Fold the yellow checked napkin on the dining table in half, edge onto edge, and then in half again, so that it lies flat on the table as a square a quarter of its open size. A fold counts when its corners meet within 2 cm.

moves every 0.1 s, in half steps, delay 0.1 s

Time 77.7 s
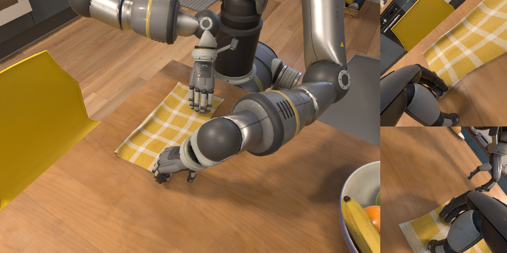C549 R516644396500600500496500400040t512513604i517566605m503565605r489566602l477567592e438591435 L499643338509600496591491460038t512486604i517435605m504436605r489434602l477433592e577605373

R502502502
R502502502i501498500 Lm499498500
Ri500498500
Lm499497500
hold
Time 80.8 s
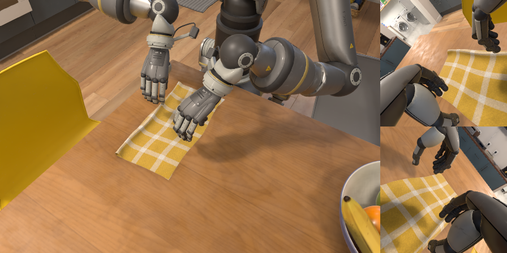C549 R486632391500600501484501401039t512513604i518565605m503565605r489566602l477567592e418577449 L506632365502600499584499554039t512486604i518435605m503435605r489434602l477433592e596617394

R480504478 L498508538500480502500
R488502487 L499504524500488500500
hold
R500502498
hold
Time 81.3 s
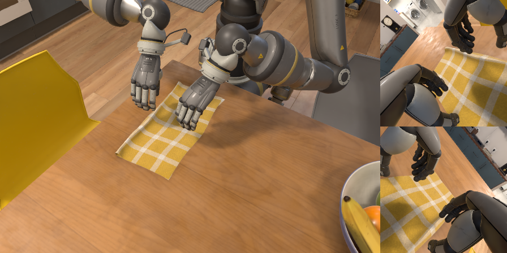C549 R481633386500600501482501402039t512513604i518565605m503565605r489566602l477567592e417576450 L506633373501600499575500566039t512486604i518435605m503435605r489434602l477433592e594622401

R500504500 L500504500
R503520496 L501520496500498500500
R506540491498498500500 L504538493502496500500
R506546489 L504544491502496502500
R504540491 L502538492
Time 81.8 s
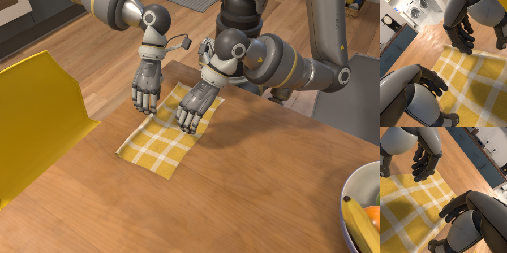C549 R482637385500600500483500401039t512513604i518565605m503565605r489566602l477567592e419578449 L506637372501600500574499567039t512486604i518435605m503435605r489434602l477433592e595622403

R503528495 L501528496
R502520498 L500518498
R500510498 L500510500
L500504500
hold
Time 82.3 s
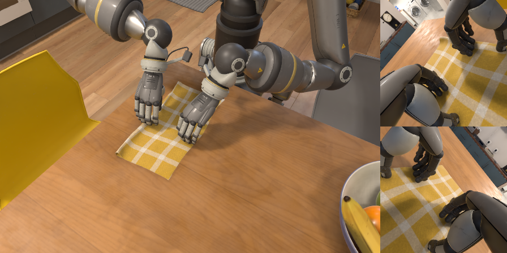C549 R483644384500600500483500401039t512513604i518565605m503565605r489566602l477567592e421582449 L506644371500600500573500568039t512487604i518435605m503435605r489434602l477433592e597622405

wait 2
R500504500 L500504500
R500506502t501501500 Lm500499501
hold
Ri500501500m501500501 L500506500
R500506500t501501501 Lt501500501
Rt501503500i500497500m500497500r500497500l500499500 Lt500497500i500503500m500503500r500503500l500502500
Rt500505500i500495500m500495500r500495500l500497500 Lt500495500i500504500m500505500r500505500l500503500
Rm500495500r500495500 Li500504500r500505500l500503500
Rt500505500i500495500m500495500r500495500l500497500 L500504500t500495500i500504500m500505500r500505500l500503500
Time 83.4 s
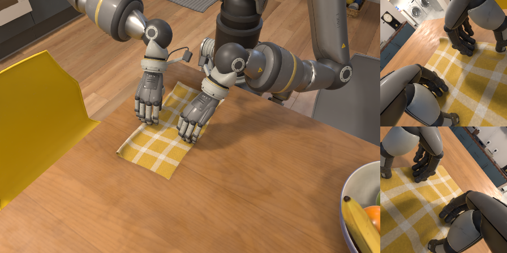C549 R483644384500600500483500401036t512514604i518563605m503563605r489563602l477566592e421582449 L506644371500600500573500568036t512486605i518437605m503437605r489437602l477434592e597622405

Rt501505500i500495500m500495500r500495500l500497500 Lt501495500i500504500m500505500r500506500l500503500
Ri500495500m500495500r500495500l500497500 Lt501495500i500504500m500505500r500506500l500504500
R498506502t501505500i500495500m500495500r500495500l500496500 Lt501495500i500504500m500505500r500506500l500504500
Rt500505500i500495500m500495500r500495500l500496500 Lt500495500i500504500m500505500r500506500l500504500
Rt500505500i500495500m500495500r500495500l500496500 Lt500495500i500504500m500505500r500506500l500505500
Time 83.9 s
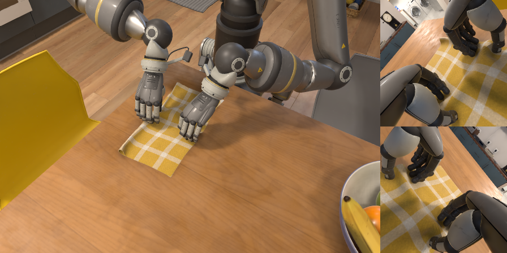C549 R483644384500600500484500401025t512519605i518557605m504556605r489556602l477561592e421582449 L506644371500600500574500568025t512482605i518443605m503444605r489445602l477439592e597622405

Rt500505500i500494500m500495500r500495500l500495500 Lt500494500i500504500m500505500r500506500l500505500
Rt500505500i500494500m500495500r500495500l500494500 Lt500494500i500504500m500505500r500506500l500505500
Rt500505500i500494500m500495500r500495500l501494500 L500506498t500494500i500504500m500505500r500506500l500506500
Rt500506500i500493500m500495500r500495500l501494500 Lt500494500i500505500m500505500r500506500l500506500
Rt500506500i500493500m500495500r500494500l500494500 Lt501493499i500505500m500505500r500506500l500506500
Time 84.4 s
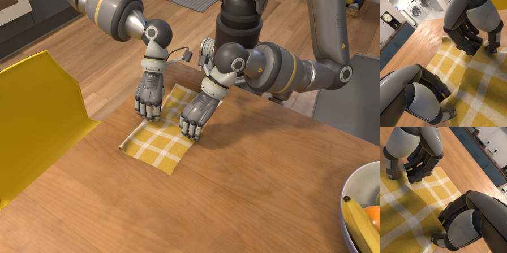C549 R483644384500600499484499401012t512525605i518550606m504549605r489548602l476553592e421582449 L506644371500600500574500568013t512476605i518449605m503451605r489454603l477447592e597622405

Rt500506500i499493499m500495500r500494500l500494499 Lt501493499i500505500m500505500r500506499l500506500
Rt500506500i499492498m500495500r500494500l500494499 Lt501493500i500505500m500505500l500506500
Rt500507500i499492498m500494500r500495500l500494500 L500504500t500495500i500505500m500505500l500506500
Rt501508499i500494498m500494499 Lt500495500i500506499m500505500r500501500l500506499
Rt501509497m500497498l500495500 L502506500t500492499i499507498m500502499
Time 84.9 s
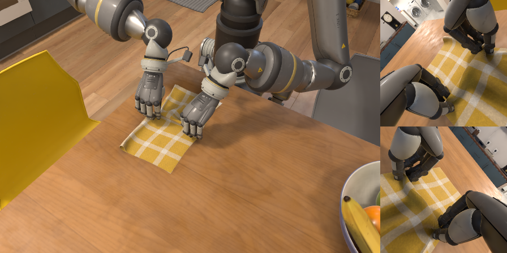C549 R483643384500600499484499401000t512530606i518543606m503543606r489540603l477545592e421582449 L506643371499600500574500568001t513469605i518455606m503457606r489461602l477456592e597622405

Rt502516495i499492497m500495498 L502508500t500494499i499503499m500502499
Rt502522492i498489496m501493497 Lt501488496i499506498m500504498
Rt502521492m501493497 L502506498t502482493i499510496m501507497
Lt502480492i499511496
Ri500489496 Lm501507497
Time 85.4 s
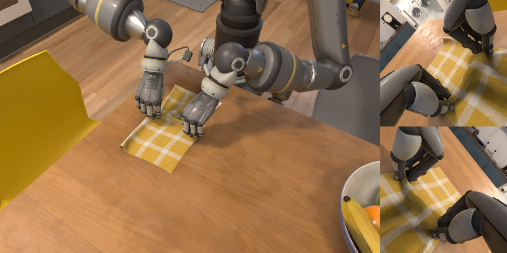C549 R483643384500600499484499401000t512530606i516542605m504542606r489538603l476540592e421582449 L506643371499600500574501568000t513469605i518456606m503457606r489462602l477460591e597622405

hold
hold
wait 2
R500492502502498498500 L502492500503498496500
R500474502504498499500 L502472500505498495500
R500444502507498497500 L500442502507498495500
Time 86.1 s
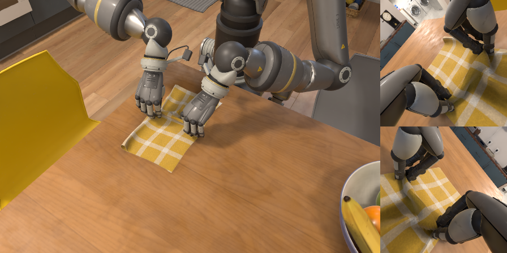C549 R483642384501600501484501401000t513530606i519542605m504542606r489538603l476540592e420582449 L506642371501600501573499568000t513469605i518457606m504457606r489462602l477460591e597623405

R503422505509500496500 L500422508509500496500
R506412509511500494500 L504414511509500494500
R508414512511500494500 L506416511509500494500
R508422512511500494500 L505422513511500494500e459482451
R506434511511500494500 L505432513511500494500e471468439
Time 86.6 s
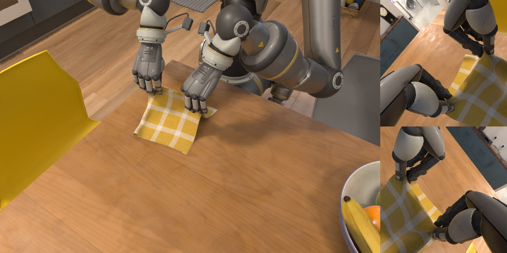C549 R484621386505599509485509402000t513530606i519541605m504542606r489538603l476540592e417570447 L507621374505599509572490568000t513469605i518457606m504457606r489462602l477460591e588621396

R505448507513500495500 L505448507512502492500e482462439
R501462504513500495500 L502464502514500493500e486466450
R500480500509500496500 L500482500e492480470
Le498492489
L500500500
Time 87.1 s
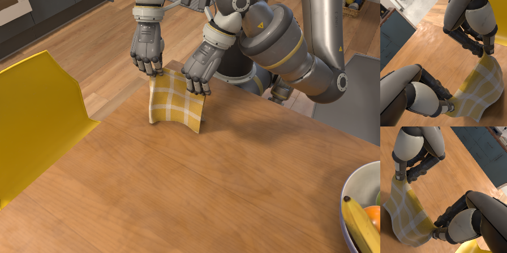C549 R485611388509598518485519403000t513530606i519541605m504542606r489538603l476540592e416562445 L508611376510598518572481567000t513469605i518457606m504457606r489462602l477460591e582613383

R500500500
hold
hold
hold
hold
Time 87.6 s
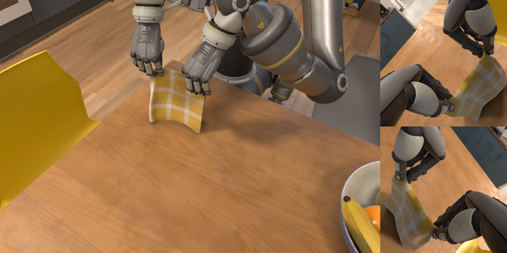C549 R485611388509598518485519403000t513530606i519541605m504542606r489538603l476540592e416562445 L508611376510598518572481567000t513469605i518457606m504457606r489462602l477460591e582613383

hold
hold
hold
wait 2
R493504484502500498500 L491504484504502499500e503488486
R482510466505500497500 L480510465507502497500e504474470
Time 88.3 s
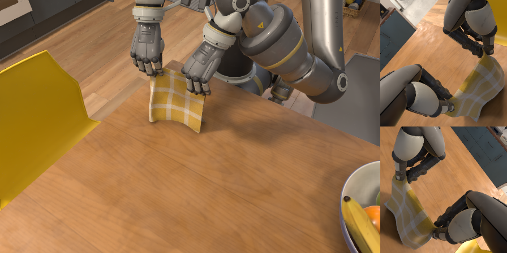C549 R485611388509598518485519403000t513530606i519541605m504542606r489538603l476540592e416562445 L508611376510598518572481567000t513469605i518457606m504457606r489462602l477460591e582613383

R472518445509500496500 L472520445511502496500e504462460
R466528434511500494500 L466528436513500495500e499456457
R465534430512500492500 L463534429513500495500e488460461
R465540432512500492500 L463538429511500494500e475478474
R464544434511500494500 L464544434511500494500e464492487
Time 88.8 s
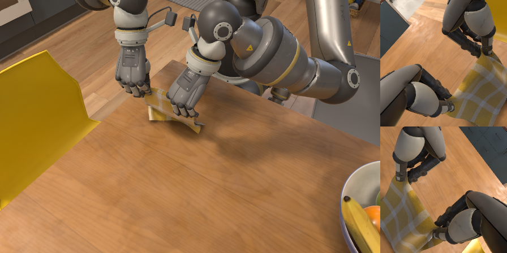C549 R477617372515595527487529405000t513530606i519541605m504542606r489538603l476540592e420565440 L500617360515595528571470563000t513469605i518457606m504457606r489462602l477460591e580603372

R464544434511500494500 L466546436511500494500
R466548436511500494500 L466548436511500494500
R468550436511500494500 L466552438511500494500
R468552436514500493500 L467554440511500494500
R470552439514500493500 L469552441511500494500
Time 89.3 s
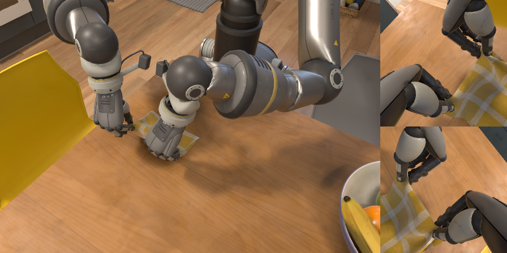C549 R468630355520590538489541409000t513530606i519541605m504542606r489538603l476540592e431571430 L490630344520590539569459559000t513469605i518457606m504457606r489462602l477460591e567601370

R472548445511502494500 L472546445511500494500
R475540454509502496500 L477540454511500494500
R478530465509500498500 L480530465509500496500
R485522473507500497500 L487522475505500495500
R493514486 L493514486
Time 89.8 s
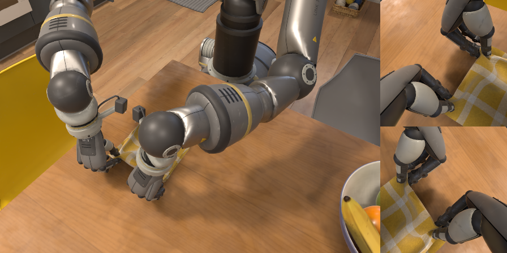C549 R462640344525585547491550414000t513530606i519541605m504542606r489538603l476540592e444574420 L485640332525584547567450554000t513469605i518457606m504457606r489462602l477460591e554597368

R497506495
L500500500
hold
hold
hold
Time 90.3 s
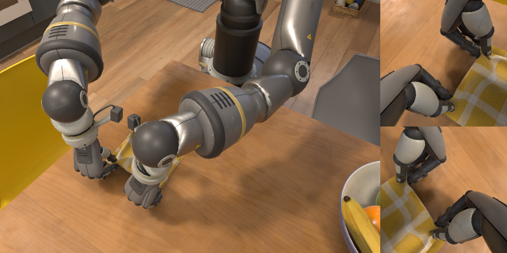C549 R462641342526584548491551414000t513530606i519541605m504542606r489538603l476540592e449575418 L484641331526584548566448554000t513469605i518457606m504457606r489462602l477460591e551595368

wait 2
L500500500502500500500
hold
Rt501517494i498493497m500496497r500503500l500503500 L500500498500498500500t501485494i499507497m500504497r500498500l500498501
R498498500t501513497i499496499m500497498 L501500496t501489497i499504498m500503498r500497500l500497500
R495498495491500506500t500504499i499504501m499503499r500506499l500505500 L500500492489498506500t500498499i499498500m500497499r500493500l500494500
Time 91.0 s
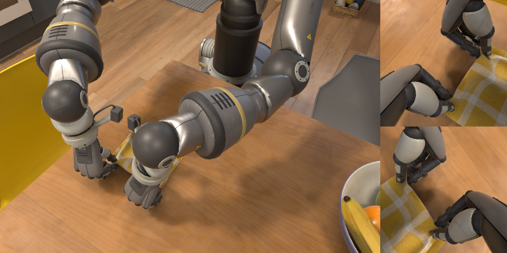C549 R461641342525584548491551414000t512530606i519542605m504542606r489539603l477540592e449575418 L484641330526584548566448554000t513469605i518457606m504457606r489462602l477460592e551595368

R494500489477500514500t500499499i500510501m500507499r500510500l500509501 L495498487477500514500t500503499i499493500m500493499r500490500l500491500
R493502486470500516500t500494498i499513500m500512499r500513501l500511500 L493500486470500516500t500508499i499489499m500488499r500487501l500488500
R491502484468500516500t500490498i499513498m500512499r500508500 L491502482468500516500t500510499i500488498m500489499r500492500
R491504482468500516500t500493500i500506499m500506500r500506500l500505500 L491506482468500516500t500506500i500494500m500494500r500494500l500493500
R491504482468500516500t500499500i500498499m500499500r500501499l500503500 L491504482468500516500t500501500i501500500m500500501r500498500l500497500
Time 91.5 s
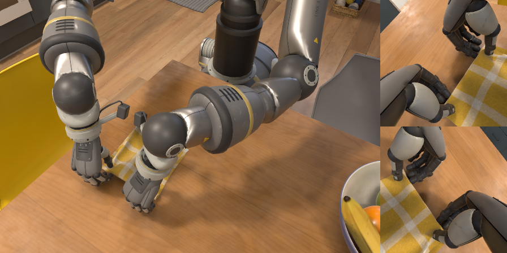C549 R459642338514595528486530405017t512526604i517556605m503555605r489552602l477553592e440575424 L482642326515595528571470564018t513475604i517445604m503445605r489448602l477446592e559600370

R492482488475500511500t500498500i500499500m500500501r500504500l500505500 L494482489477500514500t500502501i500499501m500499501r500495500l500496500
R494454499487500505500t500495500i500503500m500504500r500506500l500508500 L503454495486500507500t500505500i500495500m500495500r500493500l500493500
R496428520491500504500t500491500i500509500m500509500r500510500l500510500 L519428508491500504500t500509500i500491500m500492499r500491500l500491500
R497418544491500504500 L538418522491500504500t500507500
R497422567491500504500m500505500 L558422536491500504500m500496500e575492495
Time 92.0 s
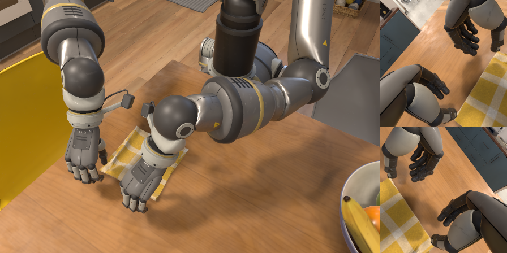C549 R457634337506599512485513402026t512520604i518558605m503558605r489559602l476561592e433570428 L482634324506599513573487567027t513480605i518441605m503441605r489440602l477439592e565601370

R499434584493500505500 L570436547493500505500i500499500e587492501
R501452596493500505500 L577452554493500505500
R502462600493500505500 L580462559493500505500
R505476597495500503500 L576474558493500503500
R507484585496500501500 L569484553496500501500
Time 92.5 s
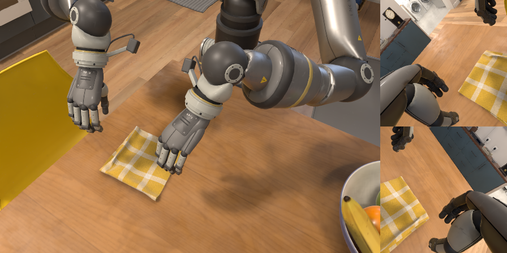C549 R457618359501600504484504401035t512516604i518563605m503563605r489564602l476565592e416562446 L500618336501600504573496568035t512485605i518437605m503437605r489437602l477435592e588600371

R506492573496500501500 L556494546498500502500
R504496560 L545496538498500502500
R505500538500498502500 L528498524
L511500508500500500500
R500502500500500500500
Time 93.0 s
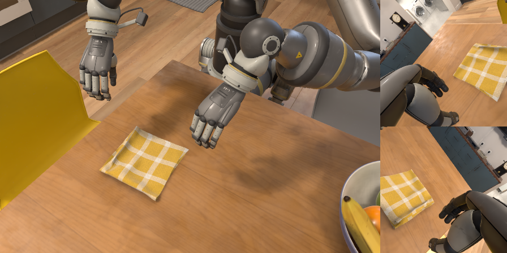C549 R459615377500600500484500401035t512516604i518563605m503563605r489564602l476565592e410562459 L514615347500600500573500568035t512485605i518437605m503437605r489437602l477435592e605597377

hold
hold
R508508491500502500500
R517520479500504500500
R527532467500508500500 L500502500
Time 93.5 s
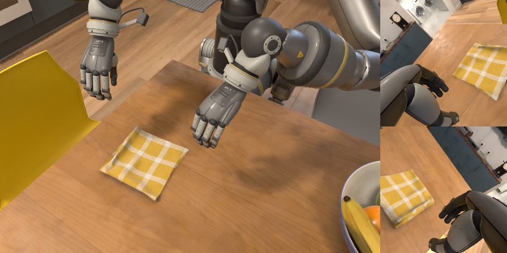C549 R459616376500600500483500401035t512516604i518563605m503563605r489564602l476565592e410562459 L514615347500600501573500569035t512485605i518437605m503437605r489437602l477435592e605597377

R532540462500510500500
R532552464500512500500
R529558467500514500500
R522564474500516500500
R516566481500518500500
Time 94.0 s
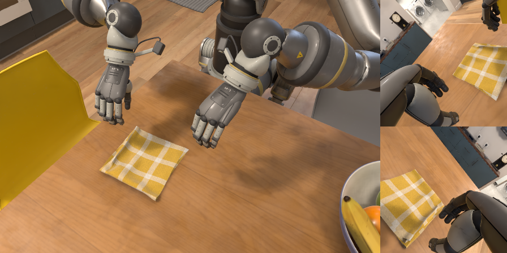C549 R467627367500600500474500403035t512516604i518563605m503563605r489564602l476565592e418571447 L514615347500600501573500568035t512485605i518437605m503437605r489437602l477435592e605597377

R510562490500514500500
R505550495
R502536498498502500500
R500526500
R500514500
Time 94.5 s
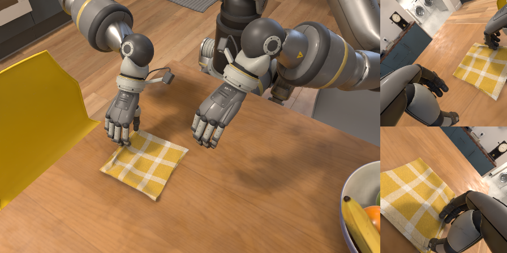C549 R469642364500600500465500406035t512516604i518563605m503563605r489564602l476565592e424580443 L514615347500600501573500568035t512485605i518437605m503437605r489437602l477435592e605597377

hold
hold
R499490504
R497472505502498500500
R492446509
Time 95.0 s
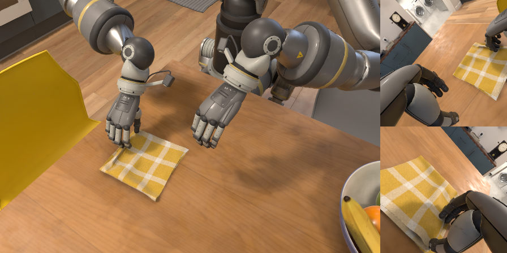C549 R469642365500600500465500406035t512516604i518563605m503563605r489564602l476565592e423579443 L514616347500600501573499568035t512485605i518437605m503437605r489437602l477435592e605597377

R487426514500500500500
R483422523
R475428532
R472438537
R470448539
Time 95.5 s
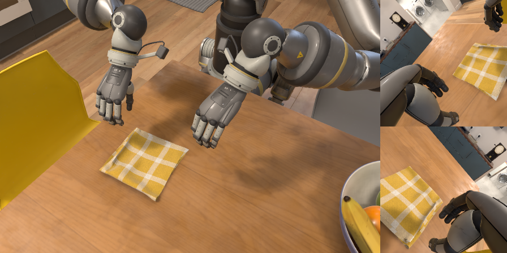C549 R464624370500600500465500406035t512516604i518563605m503563605r489564602l476565592e415569450 L514615347500600501573500568035t512485605i518437605m503437605r489437602l477435592e605597377

R472462539
R475470534
R486484520
hold
hold
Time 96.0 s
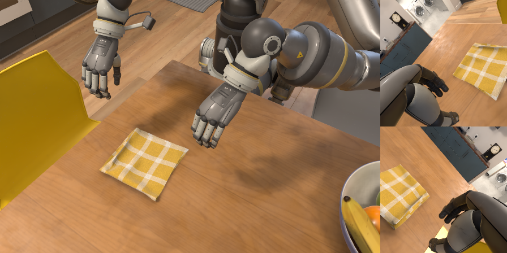C549 R459616378500600500465500406035t512516604i518563605m503563605r489564602l476565592e411565457 L514615347500600501573500568035t512485605i518437605m503437605r489437602l477435592e605597377

hold
hold
R500500500
hold
hold
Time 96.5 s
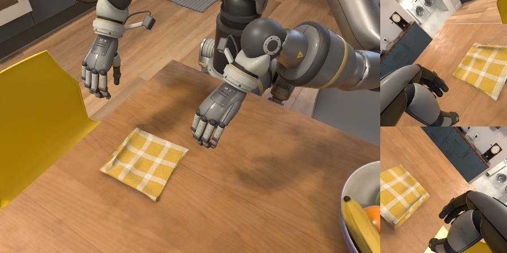C549 R459616378500600500465500406035t512516604i518563605m503563605r489564602l476565592e411565457 L514615347500600501573500568035t512485605i518437605m503437605r489437602l477435592e605597377

hold
hold
